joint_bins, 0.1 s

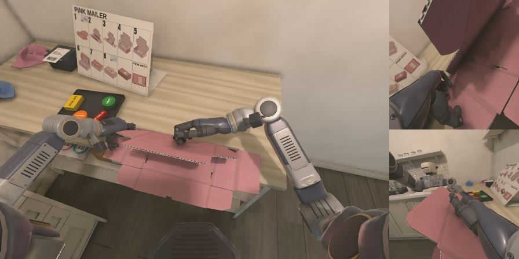R joints 43 31 -62 100 95 -83 -11, 332 17 149, -58 52 -63, 47 84 26, 0, tips 64 95 79, 23 81 105, 5 84 111, -13 78 106, -32 69 91. L joints 82 57 -96 97 71 -54 -25, 459 273 2, 1 0 -100, -79 62 -1, 33, tips 15 -14 109, 15 -80 110, 6 -44 74, -10 -40 66, -21 -39 60. Torso joints 585. Base. Head 0 55. Camera 100 0 595, 57 0 -82, 0 -100 0

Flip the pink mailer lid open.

124 130 128 116 125 130 113 0 128 128 128 128 128 128 128 128 128 128 128 128 128 128 128 128 128 128 128 128 128 128 91 128 128 128 128 128 128 128 128 128 128 128 128 128 128 128 128 128 128 128 128 128
